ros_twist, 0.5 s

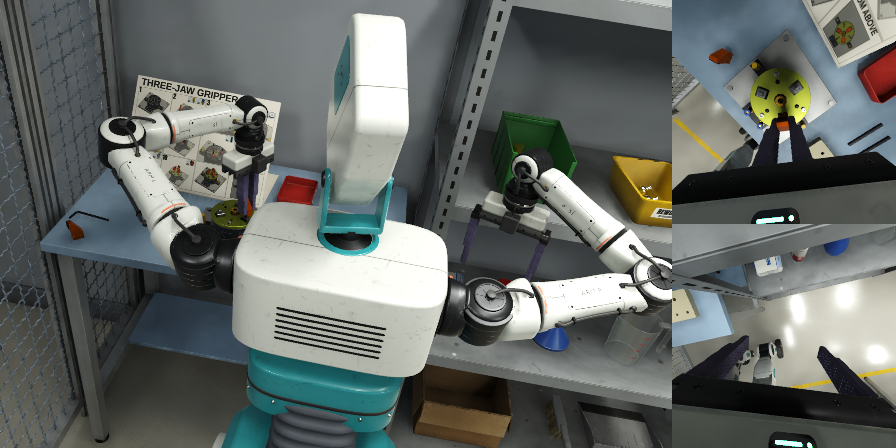R 349 -320 182, 0 0 -100, -34 -94 0, 128. L 484 275 121, 1 0 -100, 88 -48 0, 17. Base. Camera -704 -27 969, 81 5 -58, 15 -98 12

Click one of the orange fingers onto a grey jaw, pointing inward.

right_twist: {linear: {x: 0.000, y: 0.000, z: 0.000}, angular: {x: 0.00, y: 0.00, z: 0.00}}
right_gripper: {position: 0.128}
left_twist: {linear: {x: -0.002, y: 0.000, z: -0.009}, angular: {x: 0.00, y: 0.00, z: 0.00}}
left_gripper: {position: 0.000}
cmd_vel: {linear: {x: 0.000, y: 0.000}, angular: {z: 0.000}}
